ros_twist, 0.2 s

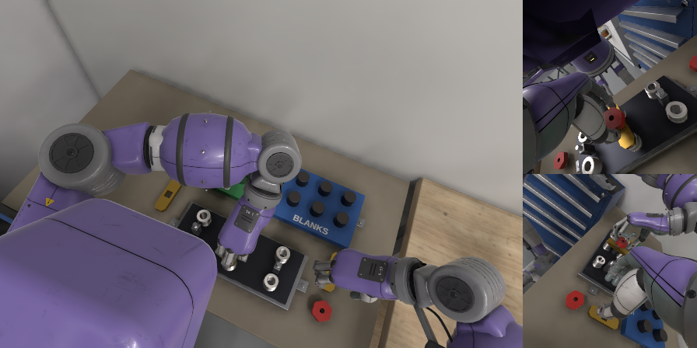R 423 -210 122, 0 0 -100, -1 100 0, 45, tips 15 17 125, 23 77 125, 6 77 125, -10 40 66. L 422 -1 99, 0 0 -100, 100 -7 0, 35, tips 13 -20 125, 24 -70 126, 6 -69 126, -10 -40 66. Camera 262 -84 709, 46 15 -87, 42 -91 7

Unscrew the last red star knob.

right_twist: {linear: {x: 0.000, y: 0.000, z: 0.000}, angular: {x: 0.00, y: 0.00, z: 0.00}}
right_gripper: {position: 0.045}
right_thumb: {thumb_x: 0.000, thumb_y: 0.000, thumb_z: 0.000}
right_index: {index_x: 0.000, index_y: 0.000, index_z: 0.000}
right_middle: {middle_x: 0.000, middle_y: 0.000, middle_z: 0.000}
right_ring: {ring_x: 0.000, ring_y: 0.000, ring_z: 0.000}
left_twist: {linear: {x: 0.000, y: -0.001, z: 0.000}, angular: {x: -0.03, y: -0.02, z: 2.21}}
left_gripper: {position: 0.020}
left_thumb: {thumb_x: 0.009, thumb_y: -0.056, thumb_z: -0.013}
left_index: {index_x: -0.003, index_y: 0.027, index_z: -0.006}
left_middle: {middle_x: 0.000, middle_y: 0.021, middle_z: -0.012}
left_ring: {ring_x: 0.000, ring_y: 0.001, ring_z: -0.006}
